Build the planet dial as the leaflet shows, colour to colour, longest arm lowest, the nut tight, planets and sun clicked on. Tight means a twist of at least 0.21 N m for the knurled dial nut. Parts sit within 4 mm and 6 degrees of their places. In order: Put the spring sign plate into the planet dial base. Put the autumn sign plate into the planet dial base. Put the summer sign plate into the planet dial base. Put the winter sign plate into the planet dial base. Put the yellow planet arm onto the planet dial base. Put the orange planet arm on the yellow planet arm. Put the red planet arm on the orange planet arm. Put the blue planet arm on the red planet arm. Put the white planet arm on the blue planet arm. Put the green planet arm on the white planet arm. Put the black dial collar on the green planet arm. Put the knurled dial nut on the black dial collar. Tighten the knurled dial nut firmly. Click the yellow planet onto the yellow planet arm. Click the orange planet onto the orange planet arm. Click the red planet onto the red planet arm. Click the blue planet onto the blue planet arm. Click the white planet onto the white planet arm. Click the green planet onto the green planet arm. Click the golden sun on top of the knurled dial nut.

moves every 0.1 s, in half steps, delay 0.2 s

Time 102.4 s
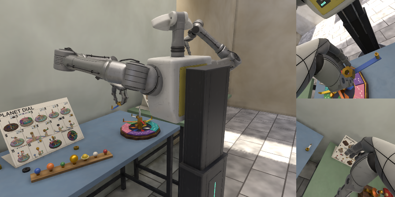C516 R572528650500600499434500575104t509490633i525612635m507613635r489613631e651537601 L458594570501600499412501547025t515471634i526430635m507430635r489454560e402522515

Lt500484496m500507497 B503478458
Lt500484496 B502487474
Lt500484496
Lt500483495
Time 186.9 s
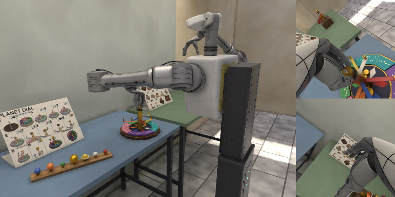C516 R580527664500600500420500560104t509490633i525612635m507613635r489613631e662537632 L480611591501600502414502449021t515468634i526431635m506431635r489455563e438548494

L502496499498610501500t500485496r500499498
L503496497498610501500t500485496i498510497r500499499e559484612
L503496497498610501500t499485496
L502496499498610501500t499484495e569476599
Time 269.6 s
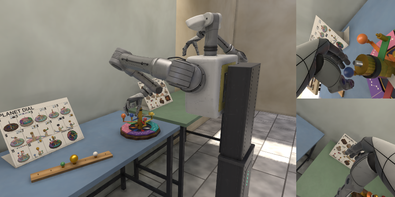C516 R580527664500600499420500560104t509490633i525612635m507613635r489613631e662537632 L467618574486589456599508485039t514477634i526422636m507422635r489456569e459525530

L483478467502494499500r500500501e497460487
L464464439502486499500e486434467
L447470411503480497500e464448441
L439490392503474497500e448474421
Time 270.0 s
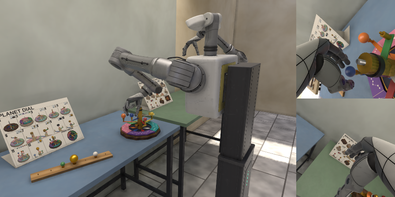C516 R580528664500600499420500560104t509490633i525612635m507613635r489613631e662537632 L464616570488589456599507487039t514477634i526422636m507422635r489456571e457517526

L434506383503472497500e444492411
L434516386503470497500e447500409
L433522389503468497500e453506409
L432524390502468499500e455522405
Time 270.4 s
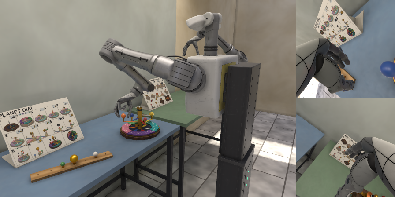C516 R579527663500600499420500560104t509490633i525612635m507613635r489613631e662537632 L450615544499590457599505509039t514477634i526422636m507422635r489456571e446514507

L433528389503470500500e458526397
L433530389504470499500e468522399
L433534392504470499500e476518405
L437536396503472500500e482520413
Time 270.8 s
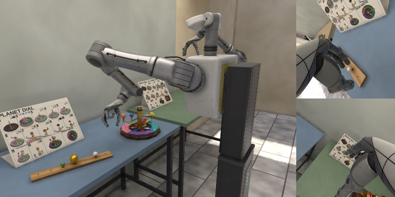C516 R580527664500600499420500560104t509490633i525612635m507613635r489613631e662537632 L438621524509591460596504529039t514477634i526422636m507422635r489456571e437517484

L446536410503478500500e489522431
L453536428503482500500e492522444
L466536447501486502500e494524468
L481532464501490502500e496522483
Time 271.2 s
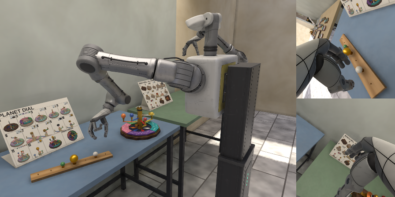C516 R580527664500600499420500560104t509490633i525612635m507613635r489613631e662537632 L425629504517592465588502547039t514477634i526422636m507422635r489456571e434522468

L492518481e499514498
L499506493e500504503
Le500502503
hold
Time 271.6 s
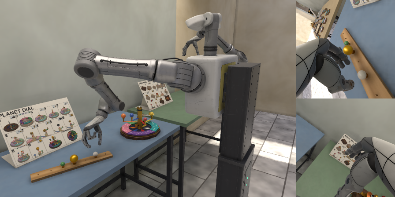C516 R580527664500600499420500560104t509490633i525612635m507613635r489613631e662537632 L421634498519592466585502552039t514477634i526422636m507422635r489456571e434524466

L500502497
L500520497
L502538499500498500500
L502546499
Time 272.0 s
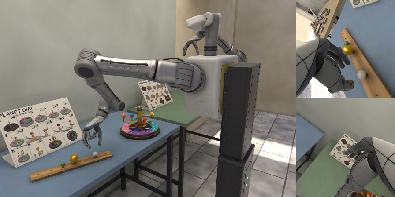C516 R580527664500600499420500560104t509490633i525612635m507613635r489613631e662537632 L422636498518592467585502552039t514477634i526422636m507422635r489456571e433526466

L502544499e497544505
L502534499e497540500
L502522499t500497500i500504500m500502500e498530494
L500512497t501494500i500507500m500505500
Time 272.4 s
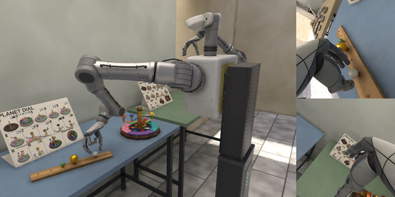C516 R580527664500600499420500560104t509490633i525612635m507613635r489613631e662537632 L422645498519592466585502553039t514477634i526422636m507422635r489456571e433534467

Lt502491500i500510500m500509500
Lt502489500i500511500m500511500
Lt502490500i500507499m500511500
Lt500501500m500505500
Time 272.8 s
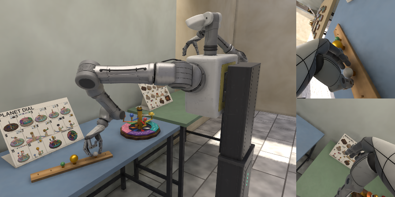C516 R580527664500600499420500560104t509490633i525612635m507613635r489613631e662537632 L422647498519592466585502553025t515470634i526430636m507428636r489456571e433536467

L500500497t500497499i499504499m500501499
Lt501492497i499506499m500502498r500500499
Lt502487497r500500497
Lt501488497m500503499
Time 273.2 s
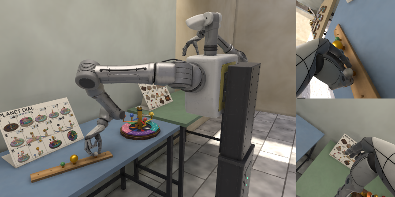C516 R580527664500600499420500560104t509490633i525612635m507613635r489613631e662537632 L422647498519592467585502553019t515469635i526434636m507434635r489456571e433536467

Lt501489497i499506498r500500497
L500496497t501490498r500500497
L500492497t501490498r500500497
L500484497
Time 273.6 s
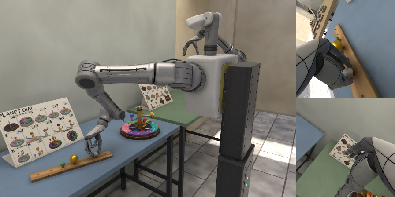C516 R580527664500600499420500560104t509490633i525612635m507613635r489613631e662537632 L422647498519592467585502553018t516467634i527434636m507433635r489456568e433536467

L500476497t501490497r500499497
L512462511500504500500
L533446533500508500500
L551438559500514500500t501490497r500499497
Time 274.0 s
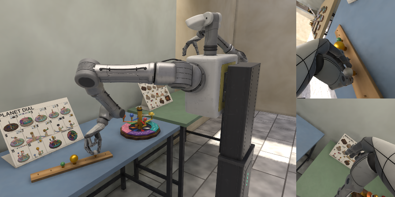C516 R580527664500600499420500560104t509490633i525612635m507613635r489613631e662537632 L423642499518593467585502552018t516468634i527434636m507434635r489456564e433533466

L564440580500518500500e508468566
L571446589499518498500
L574452589499520498500t501490498r500499499
L580456590500522500500
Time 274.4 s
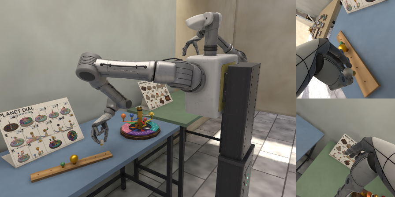C516 R580527664500600499420500560104t509490633i525612635m507613635r489613631e662537632 L433631512514593465590502543018t516468634i527434636m507434635r489455561e434526477

L583460590500522500500e525484596
L583462590499522498500e531480597
L581462588500522497500e537486594
L580464587500522497500e541488590
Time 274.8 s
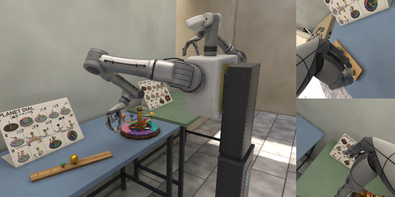C516 R580527664500600499420500560104t509490633i525612635m507613635r489613631e662537632 L450621532508593463596503528018t516468635i527434636m507434635r489454560e440522497

L579464588502522499500e559464599
L579466588500522500500e569456599
L579466588500522500500
L580470590502522499500
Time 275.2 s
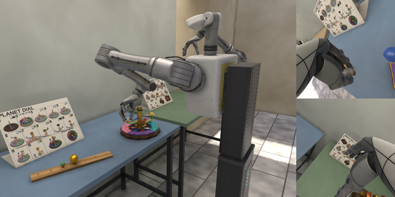C516 R580527664500600499420500560104t509490633i525612635m507613635r489613631e662537632 L469613554501592462600502509018t516468635i527434636m507434635r489454560e451516517

L580474590502522499500e567492574
L576480588502520499500e585476577
L572486586502516499500e586484572
L563498575502514499500e569508557
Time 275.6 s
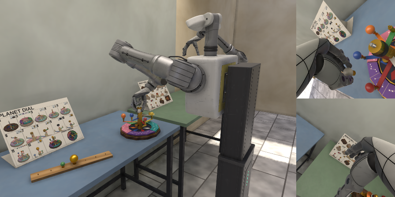C516 R580527664500600499420500560104t509490633i525612635m507613635r489613631e662536632 L483608572496592462600502495018t516468635i527434636m507434635r489454560e467512534

L547514557503512500500
L527520532
L509516511502502499500
L500510497
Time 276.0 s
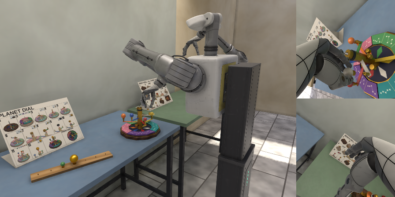C516 R580527664500600499420500560104t509490633i525612635m507613635r489613631e662536632 L495609587492592462599502486018t516468635i527434636m507434635r489454560e479515544

L499504496
hold
L500500497
hold
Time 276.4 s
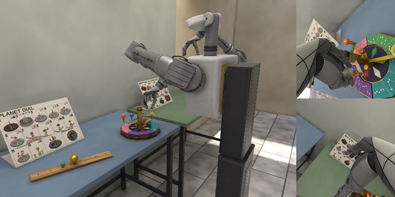C516 R580527664500600499420500560104t509490633i525612635m507613635r489613631e662536632 L496611588493592462599502485018t516468635i527434636m507434635r489454560e479516544

hold
hold
L500498497497500500500
L502498499493500501500
